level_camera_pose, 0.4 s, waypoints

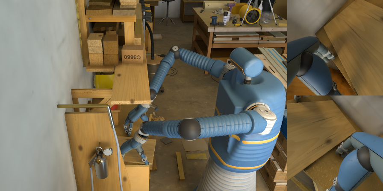R -27 1311 1744, 17 98 13, -95 20 -23, 154, tips 26 -17 196, 37 167 198, 7 168 199, -22 168 194. L -68 1315 1382, 16 98 -11, 97 -18 -15, 154, tips 26 17 196, 37 -165 199, 7 -168 200, -22 -169 194. Camera 1353, 0 50 87, 100 0 0
R493828686517598513405520477154t500500500i500500500m500500500r500500500 L483829595516598489597482485154t500500500i500500500m500500500r500500500

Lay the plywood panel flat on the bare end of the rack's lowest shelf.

R494829680519597513405521477154m500501500 L483830601517598488597481485154i500496498
